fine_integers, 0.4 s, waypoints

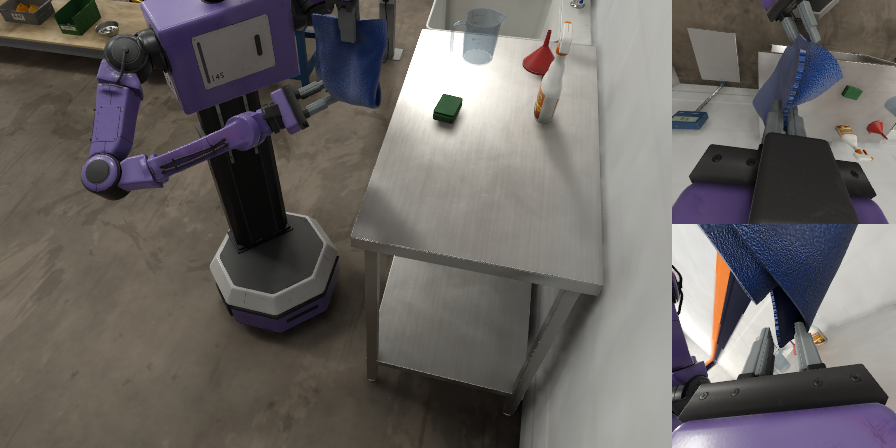R 404 118 1224, 17 95 25, 86 -2 -51, 30. L 493 130 1408, -4 5 -100, -65 76 7, 8. Camera 1306 -314 1951, -58 27 -77, 48 88 -5
40380,11787,122370,-12728,-5674,-10058,2980,49279,12958,140827,10796,-29267,-988,814

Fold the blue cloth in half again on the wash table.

40417,11843,122345,-12730,-5675,-10052,1479,49285,12985,140833,10739,-29283,-990,554
